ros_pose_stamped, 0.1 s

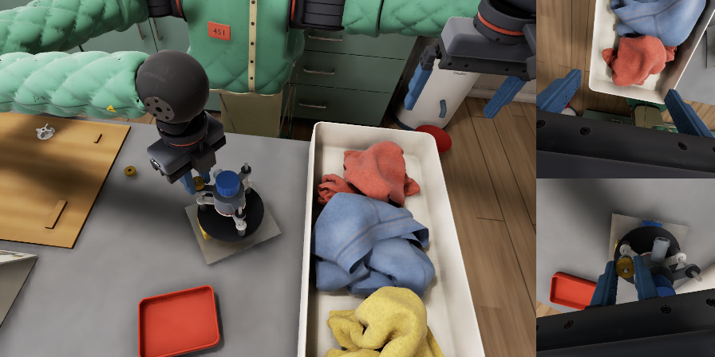R 685 27 982, 0 0 -100, -81 59 0, 22. L 593 414 1132, 0 0 -100, 0 -100 0, 110. Base. Camera 1002 172 1470, -57 -4 -82, -11 99 3
right_pose: {position: {x: 0.6849, y: 0.0271, z: 0.9822}, orientation: {x: 0.454, y: -0.891, z: 0.000, w: 0.000}}
right_gripper: {position: 0.0222}
left_pose: {position: {x: 0.5934, y: 0.4142, z: 1.1318}, orientation: {x: 1.000, y: 0.000, z: -0.001, w: 0.001}}
left_gripper: {position: 0.1100}
base: {forward: 0.0000, left: 0.0000, turn_left: 0.000}

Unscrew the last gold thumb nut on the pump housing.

right_pose: {position: {x: 0.6849, y: 0.0280, z: 0.9826}, orientation: {x: 0.454, y: -0.891, z: 0.000, w: 0.001}}
right_gripper: {position: 0.0332}
left_pose: {position: {x: 0.5934, y: 0.4144, z: 1.1317}, orientation: {x: 1.000, y: 0.000, z: 0.000, w: 0.001}}
